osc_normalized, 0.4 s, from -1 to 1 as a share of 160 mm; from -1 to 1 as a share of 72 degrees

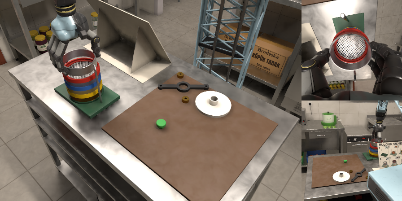R 822 -250 178, 0 0 -100, 94 -35 0, 119, tips 0 -74 175, 30 59 178, 0 68 178, -30 61 178. Base. Camera 1326 393 718, -60 -40 -69, -55 84 -1

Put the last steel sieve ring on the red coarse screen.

[0.008, 0.015, -0.042, 0.000, 0.000, 0.000, -0.36, 0.000, 0.000, 0.000, 0.000, 0.000, 0.000, 0.000, 0.000, 0.000, 0.000, 0.000, 0.000, 0.000, 0.000, 0.000]
